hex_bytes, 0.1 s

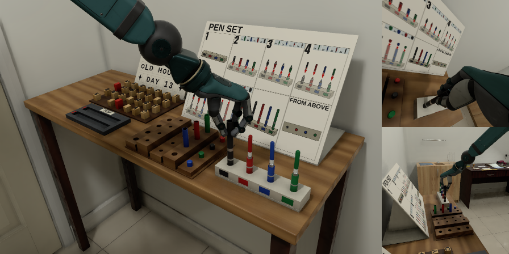R 61 338 589, 6 100 3, 99 -6 12, 2, tips 17 34 125, 25 51 126, 6 52 124. Camera 1257, -3 48 87, 100 7 0

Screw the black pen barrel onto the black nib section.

83F80580180A773742FFF800800800800800800800800800
